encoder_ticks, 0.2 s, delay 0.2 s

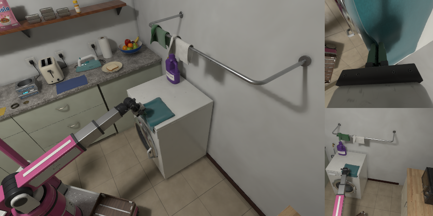R joints -57 99 128 139 -6 -70 -78, 442 731 879, 35 35 -87, 61 62 49, 4. Camera 915 -167 1860, -24 69 -68, 96 25 -9
1404,3170,128,139,1981,1253,1160,4

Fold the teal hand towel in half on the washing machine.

1414,3180,159,169,2028,1044,1142,7
